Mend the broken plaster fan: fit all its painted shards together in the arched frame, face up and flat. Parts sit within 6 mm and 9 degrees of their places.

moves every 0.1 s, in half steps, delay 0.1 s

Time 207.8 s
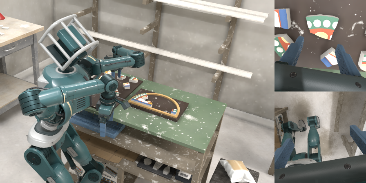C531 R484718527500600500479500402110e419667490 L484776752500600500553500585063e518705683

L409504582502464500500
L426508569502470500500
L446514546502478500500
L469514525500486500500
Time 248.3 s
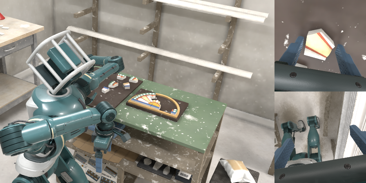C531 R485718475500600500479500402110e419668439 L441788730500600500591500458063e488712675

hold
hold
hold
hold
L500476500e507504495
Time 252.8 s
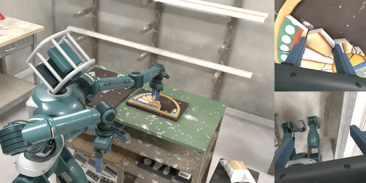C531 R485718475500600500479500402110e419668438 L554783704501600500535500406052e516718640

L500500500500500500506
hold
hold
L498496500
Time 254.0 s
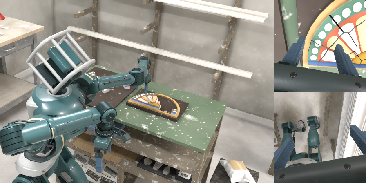C531 R485718475500600500479500402110e419668438 L527776713501600501585499448058e517711638

L371500542500410500500
L371500542500410500500
L372500538500410502500e473510552
L370502537500412502500
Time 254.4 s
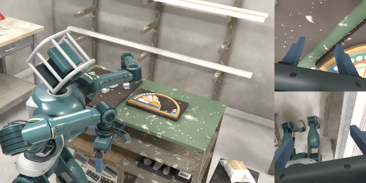C531 R485718475500600500479500402110e419668438 L500776722501600500599499513058e513711647

L378504537500416500500
L389506536500422500500
L417514527500440500500
L448516518500460502500
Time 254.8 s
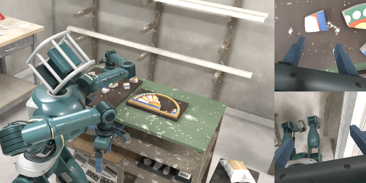C531 R485718475500600500479500402110e419668439 L475777729500600501575499566058e505712659

L476512508500480502500
hold
hold
hold
L500512500500502500500
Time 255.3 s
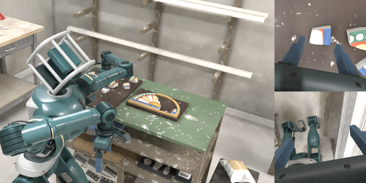C531 R485718475500600500479500402110e419668439 L470779731500600500565500576058e502714663

L502526500500504500500
L502532502
L500532502
L498530500
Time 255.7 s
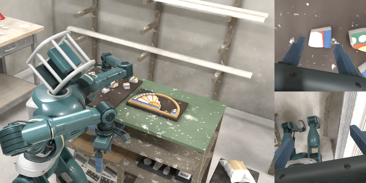C531 R485718475500600500479500402110e419668439 L470784731500600500567500574058e501715664

L500526500
L500514500
L500504500
hold
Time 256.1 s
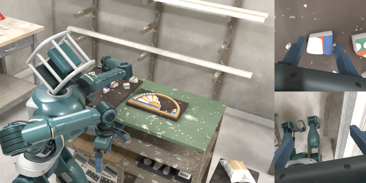C531 R485718475500600500479500402110e419668439 L470789731500600500567500574058e501716664

L500500500500500500480
hold
hold
hold
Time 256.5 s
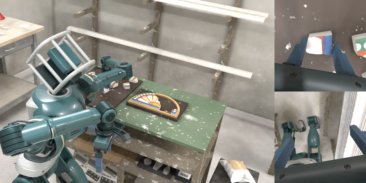C531 R485718475500600500479500402110e419668439 L470789731500600500567500574049e501716664

hold
hold
L502476500
L504452499500502500500
L522440487500518500500
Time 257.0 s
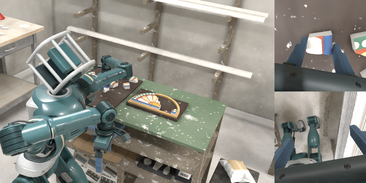C531 R485718475500600500479500402110e419668439 L470785731500600500567500574048e501716664

L545442475500540500500
L574460459500564500500e544486440
L594480447500582500500e548492429
L607494439500594500500e548492421
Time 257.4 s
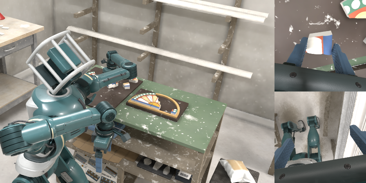C531 R485718475500600500479500402110e419668439 L482775724500600501588500547048e507712656

L612498437500598500500e542492420
L610500435498600500500
L608500435498598500500
L610498437500598500500
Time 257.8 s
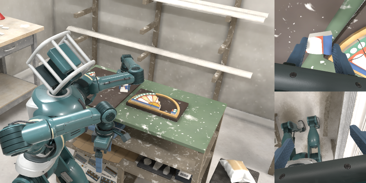C531 R485718475500600500479500402110e419669439 L508775709500600500595500468048e518710636

L612498437500600500500
L612500437500600500500
L614502436500598500500
L614502436500598500500
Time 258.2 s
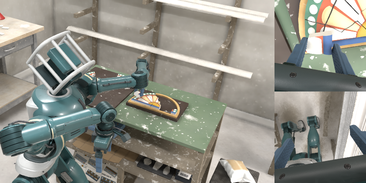C531 R485718475500600500479500402110e419669439 L529775698500600500556500417048e520709625

L612502435498598500500
L612500437498598500500
L614500438500598498500
L609502441500594498500
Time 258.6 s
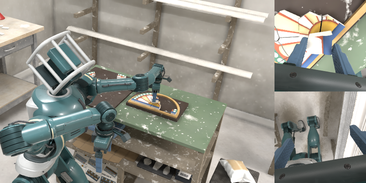C531 R485718475500600500479500402110e419669439 L554775684500600500487500401048e521709618

L596504447500586500500
L571510461498564500500
L545516475498542498500
L520510489498520498500
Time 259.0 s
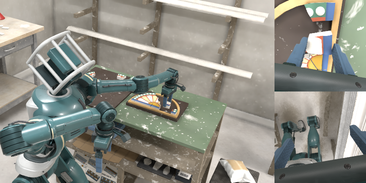C531 R485718475500600500479500402110e419669439 L572777674499600500436499423048e522712619

hold
L500500500
hold
L500502500
L500514502
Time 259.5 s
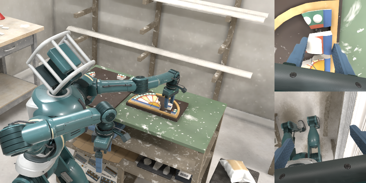C531 R485718475500600500479500402110e419669439 L573777673500600499432499426048e522713620

L498528502502498500500
L498534500
L501532496500498500500
L501524494
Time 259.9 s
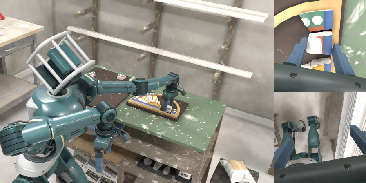C531 R485718475500600500479500402110e419669439 L573783673500600500433500426048e522716619

L501516492
hold
hold
L501502496498500500514
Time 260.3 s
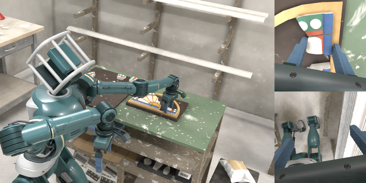C531 R485718475500600500479500402110e419669439 L573786672500600500433500425048e522718619

L501502496498500500507
hold
hold
L498496500
L496476501
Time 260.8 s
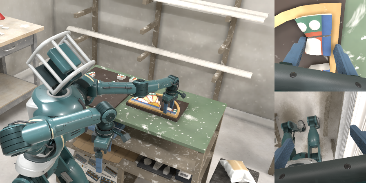C531 R485718475500600500479500402110e419669439 L573786672500600499433500426055e522718619

L487454504500496500500
L453452515502482500500
L417464525502468500509
L392482531500458500500
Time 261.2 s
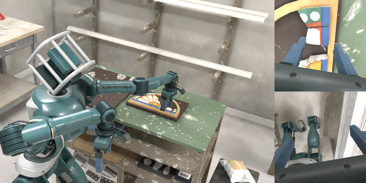C531 R485718475500600500479500402110e419669439 L569779673500600500437500422055e522713615

L380494537500454502500
L372498540500452502500
L370498539500450502500
L368500537500450500500
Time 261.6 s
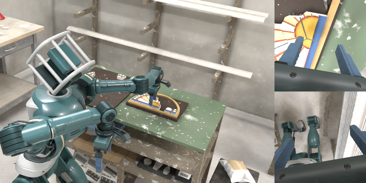C531 R485718475500600500479500402110e419669439 L545776680501600500465500406064e522707610

L369502535500450502500
L368502537500450502500
L372500538500450500500
L372500538500450500500
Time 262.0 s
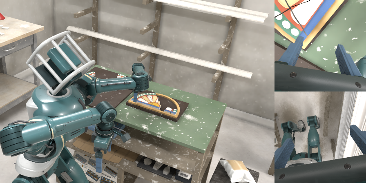C531 R485718475500600500479500402110e419669439 L517776688501600500502500400064e521705614

L370498537500452502500
L371498535500452502500
L369498533500450502500
L369498533500450500500e475510589
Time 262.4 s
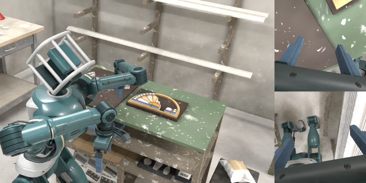C531 R485718475500600500479500402110e419669439 L486776696501600500541499409064e518704633

L369498535500452500500
L371500535500452502500
L372502536500452502500
L374502536500452500500
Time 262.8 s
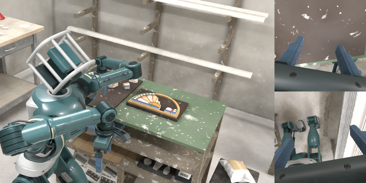C531 R485718475500600500479500402110e419668438 L461776702501600500568499427064e511706649

L374504536502452500500
L376502536502452502500
L385502534500456502500
L413508526500468500500
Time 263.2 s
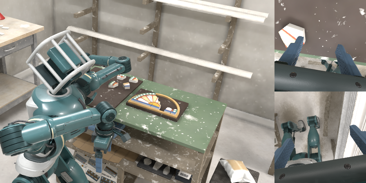C531 R485718475500600500479500402110e419668438 L435776710501600500589499455064e496708668

L442514517502480500500
L474508508502490500500
L493502503
hold
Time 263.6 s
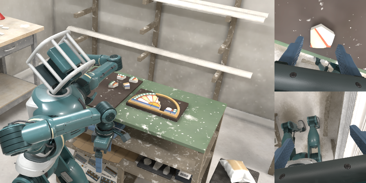C531 R485718475500600500479500402110e419668438 L421778713501600500596499472064e485711677

hold
L502514498
L502528498
L502534498
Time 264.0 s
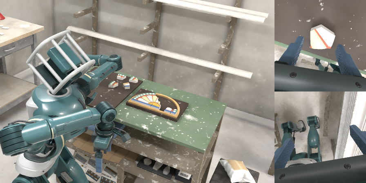C531 R485718475500600500479500402110e419668439 L421780713501600500596499472064e485711677

L502534498
L502532498
L502528500
L500516500
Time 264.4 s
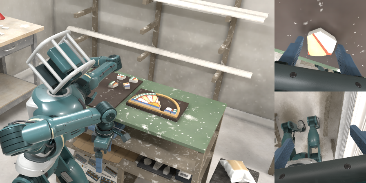C531 R485718475500600500479500402110e419668439 L422787713501600500596499471064e484711677

hold
L500500500
L500500500500500502480
hold
L500500500500500500500
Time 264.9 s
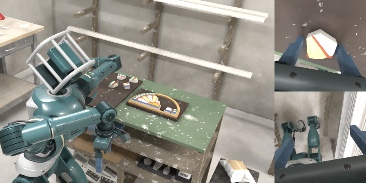C531 R485718475500600500479500402110e419668439 L422789713500600500596500471060e484711677

hold
hold
hold
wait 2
L500478500
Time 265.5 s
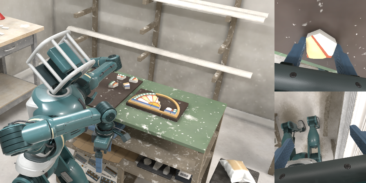C531 R485718475500600500479500402110e419668439 L422789713500600500596500472053e484711677

L504454499
L518438491500492500500
L540436480500484500500e544496469
L570452467500474500500e565494450
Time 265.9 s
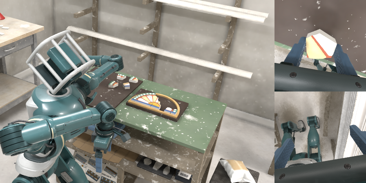C531 R485718475500600500479500402110e419668439 L424779712500600501597500475053e487710675

L594472457500464500500
L609488453498456500500
L616498450498454498500
L618500451498454500500
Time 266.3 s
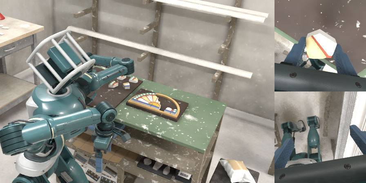C531 R485718475500600500479500402110e419668438 L448773702500600501600500507053e507707656

L620500451500454500500
L620500451500454500500
L618502451498452498500e541506389
L618502451498452498500
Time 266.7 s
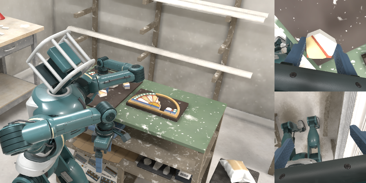C531 R485718475500600500479500402110e419668438 L470773693500600501593500536053e516706638

L618500447498452500500
L620498447500454500500
L620500449500454500500
L622500449500452498500
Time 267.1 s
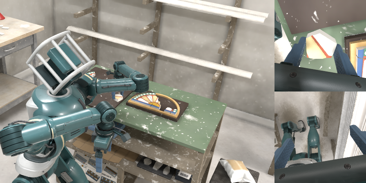C531 R485718475500600500479500402110e419668439 L495773682500600501576500565053e522708615

L622500447500452498500
L620500447498452500500
L618502451498452500500
L620500451500452498500
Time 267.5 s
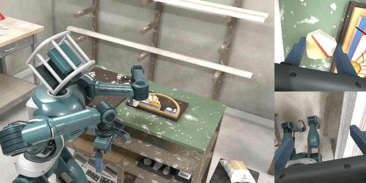C531 R485718475500600500479500402110e419668439 L521774671499600500549500587053e521710598

L622498451500452498500
L620498449500452498500
L616502448500454498500
L611502452500456498500
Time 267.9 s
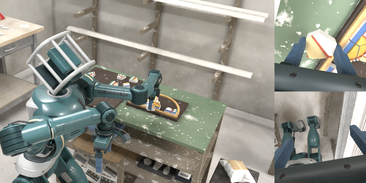C531 R485718475500600500479500402110e419669439 L547774661499600501517499599053e520712591

L601504456500458498500
L576510468498468498500
L548514480498480498500
L524510492500490500500
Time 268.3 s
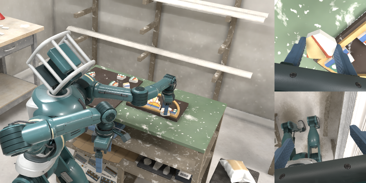C531 R485718475500600500479500402110e419669439 L566775652499600500491500600053e520715592

L506504499500496500500
L500500502
hold
hold
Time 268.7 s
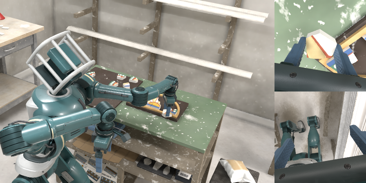C531 R485718475500600500479500402110e419669439 L568776651499600500488500599053e520716593

B499503500
B498508500
B497514500
B496519500
B494524500
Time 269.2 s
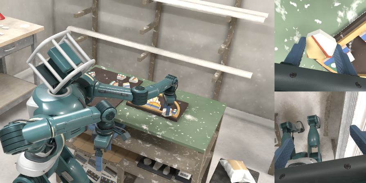C531 R485718479500600500479500402110e419669444 L567776656499600500488500599053e520716599

B493528500
B492532501
B492534501
B492535500
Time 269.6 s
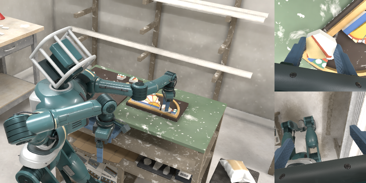C531 R485718490500600500479500402110e419669454 L567776667499600500488500599053e520716608

B491536500
B491537500
B491536501
B492534500
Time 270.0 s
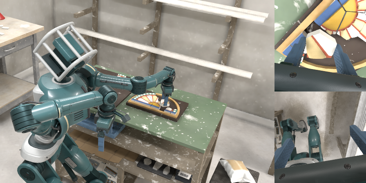C531 R484718506500600500479500402110e419669469 L567776683499600500488500599053e520716624

B493531500
B494528500
B494524501
B495519500
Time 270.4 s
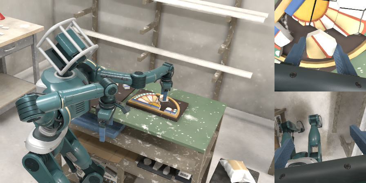C531 R484718522500600500479500402110e419668486 L566776698499600500488500599053e519716641

B497514500
B498508500
hold
hold
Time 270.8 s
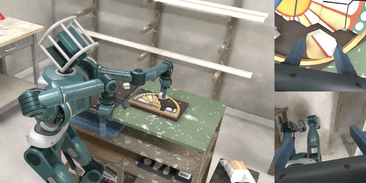C531 R484718527500600500479500402110e419668490 L566777704499600500488500599053e519716645

hold
hold
hold
hold
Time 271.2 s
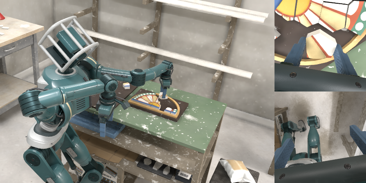C531 R484718527500600500479500402110e418669490 L566776703499600500488500599053e519716645

L499510494
L500522490
L500528490
L499528494
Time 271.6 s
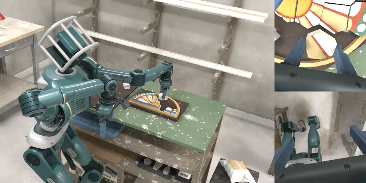C531 R484718527500600500479500402110e418669490 L566779702499600500488500599053e519718644

L498528498
L498524500
L496518499
L494512499
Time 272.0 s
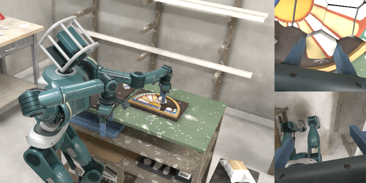C531 R484718527500600500479500402110e418669490 L566784702499600500488500599053e519720644

L496506499
hold
hold
L498504500500502500514
